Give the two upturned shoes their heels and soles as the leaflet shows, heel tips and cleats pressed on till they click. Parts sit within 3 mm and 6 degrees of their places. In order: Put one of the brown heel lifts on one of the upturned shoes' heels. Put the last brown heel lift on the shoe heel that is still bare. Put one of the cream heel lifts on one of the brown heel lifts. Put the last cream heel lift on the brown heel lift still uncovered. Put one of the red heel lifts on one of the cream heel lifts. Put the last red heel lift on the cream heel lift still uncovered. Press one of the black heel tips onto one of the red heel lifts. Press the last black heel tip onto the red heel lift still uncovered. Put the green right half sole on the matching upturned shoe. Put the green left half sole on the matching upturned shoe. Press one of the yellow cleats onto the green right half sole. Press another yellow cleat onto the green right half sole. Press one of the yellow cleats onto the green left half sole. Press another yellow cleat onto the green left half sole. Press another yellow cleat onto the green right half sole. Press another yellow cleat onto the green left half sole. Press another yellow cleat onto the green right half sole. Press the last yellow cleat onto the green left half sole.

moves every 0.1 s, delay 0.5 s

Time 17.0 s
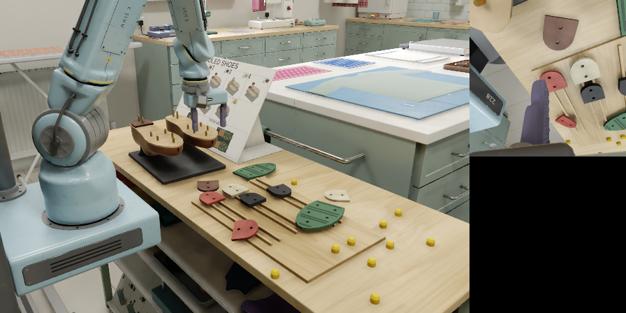C522 R478587510500600500583500555065e467476455

R506524493500467500500
R505530493500469500500e527522502
R504536494500474500500
R503535496500482500500
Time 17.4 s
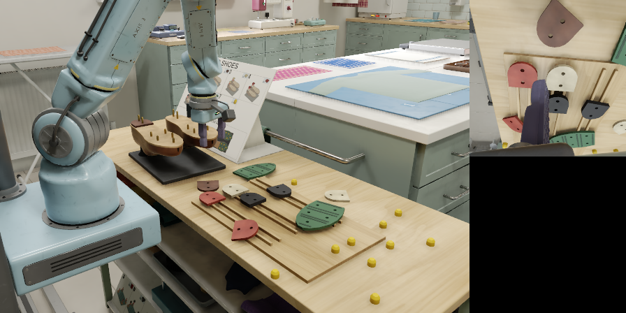C522 R482596504500600500545500589065e477482452

R502527498500491500500
R501516499
hold
R500501500501500500500
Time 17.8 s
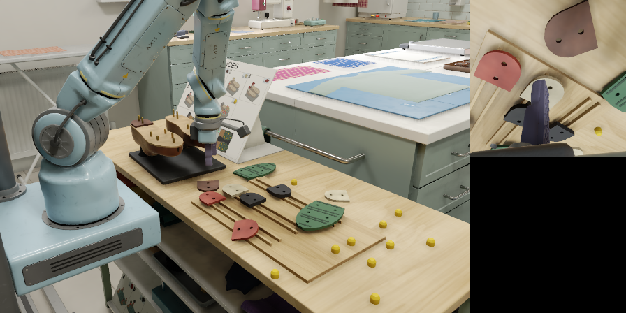C522 R484609501500600500501500600065e489492453

hold
R500500500500500500500
R498502501
R494507501
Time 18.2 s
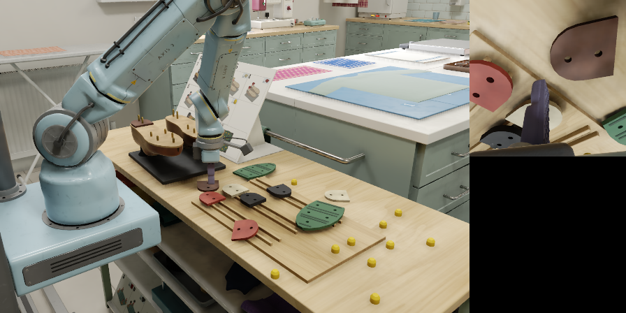C522 R485618501500600500492500600065e494498457

R494511501500499500500
R496511501
R499510500
R500508500
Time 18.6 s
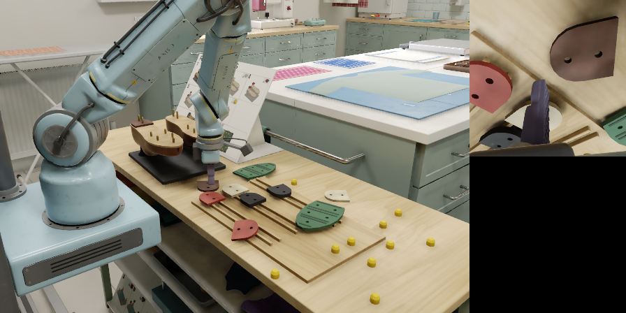C522 R485618501500600500492500600065e494498458

R500506500
hold
R500500500
hold
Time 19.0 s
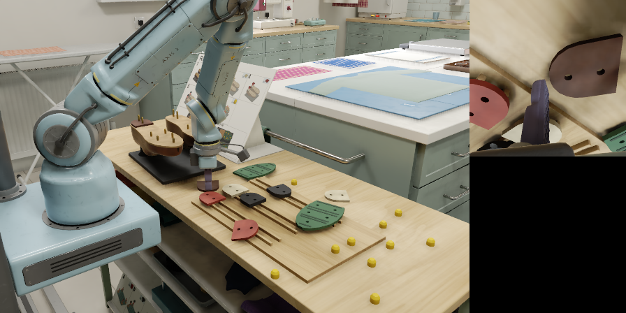C522 R483623501500600500491500600065e497501461

hold
R500500500500500500460
R500500500500500500460
R500500500500500500460
R500500500500500500490
